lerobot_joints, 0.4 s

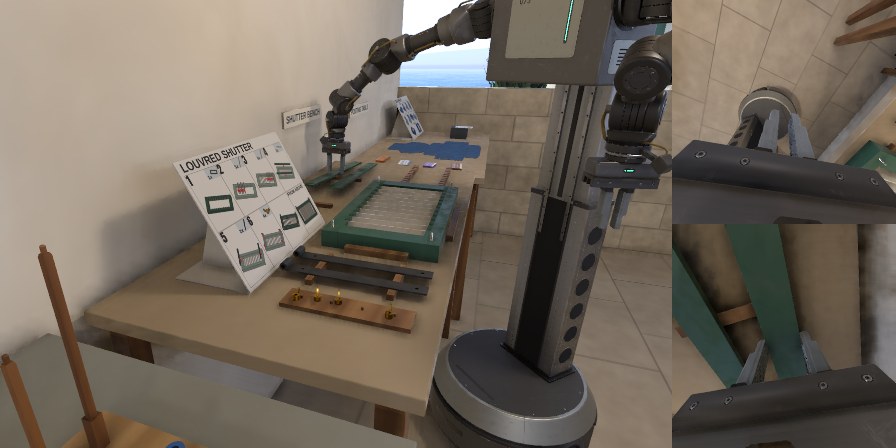R joints 63 61 -124 47 -31 26 -128, 389 -707 26, 4 3 -100, 67 -74 0, 44. L joints 86 64 -122 134 -63 -26 32, 302 379 159, 0 0 -100, 84 -54 0, 15. Torso joints 941. Base. Camera 1086 835 446, -38 -85 -37, -91 41 0
{"right_j1.pos": 62.6, "right_j2.pos": 61.5, "right_j3.pos": -124.1, "right_j4.pos": 46.7, "right_j5.pos": -31.4, "right_j6.pos": 26.0, "right_j7.pos": -128.2, "right_grip.pos": 40, "left_j1.pos": 85.5, "left_j2.pos": 63.8, "left_j3.pos": -122.4, "left_j4.pos": 133.6, "left_j5.pos": -63.3, "left_j6.pos": -25.7, "left_j7.pos": 31.7, "left_grip.pos": 14, "t1.pos": 941.2, "forward.pos": 0.0, "left.pos": 0.0, "turn_left.pos": 0.0}

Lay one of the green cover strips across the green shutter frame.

{"right_j1.pos": 67.3, "right_j2.pos": 64.5, "right_j3.pos": -124.7, "right_j4.pos": 52.0, "right_j5.pos": -34.6, "right_j6.pos": 23.4, "right_j7.pos": -129.4, "right_grip.pos": 31, "left_j1.pos": 85.5, "left_j2.pos": 64.0, "left_j3.pos": -122.4, "left_j4.pos": 133.7, "left_j5.pos": -63.2, "left_j6.pos": -25.8, "left_j7.pos": 31.6, "left_grip.pos": 14, "t1.pos": 941.3, "forward.pos": -0.3, "left.pos": 0.0, "turn_left.pos": 0.0}
